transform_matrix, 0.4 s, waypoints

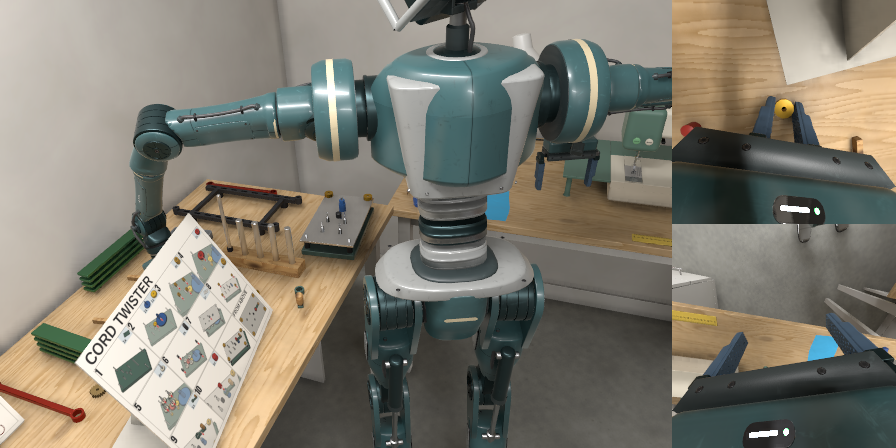R 273 -332 166, 0 0 -100, 0 100 0, 110. L 128 604 15, -20 -24 -95, -77 64 0, 25. Base. Camera -903 210 869, 84 2 -55, -3 -100 -7
right matrix: -1.000 0.001 0.001 0.273 0.001 1.000 0.001 -0.332 -0.001 0.001 -1.000 0.166; gripper: 0.110
left matrix: -0.606 -0.771 -0.197 0.128 -0.733 0.637 -0.238 0.604 0.309 0.000 -0.951 0.015; gripper: 0.025
base: 0.000 0.000 0.000

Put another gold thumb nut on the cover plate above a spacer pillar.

left matrix: -0.606 -0.771 -0.197 0.132 -0.733 0.637 -0.238 0.606 0.308 0.000 -0.951 0.042; gripper: 0.021
base: -0.001 0.000 0.000
